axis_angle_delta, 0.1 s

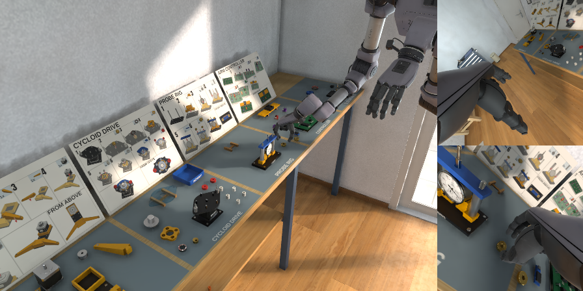R 321 -423 45, 0 0 -100, 37 -93 0, 38, tips 15 20 125, 23 74 126, 5 73 125, -11 40 66, -27 37 59. L 509 96 453, 0 0 -100, -100 0 0, 96, tips 15 12 123, 26 -105 124, 5 -106 125, -16 -106 122, -40 -102 103. Base. Camera 1461 536 911, -52 -67 -52, -78 63 -3

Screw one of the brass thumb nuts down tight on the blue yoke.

right position: 0.0 0.0 -1.1; rotation: 0.00 0.00 -1.00 3.5; thumb: 0.0 0.0 0.0; index: 0.0 0.0 0.0; middle: 0.0 0.0 0.0; ring: 0.0 0.0 0.0; little: 0.0 0.0 0.0
left position: 0.0 0.0 0.0
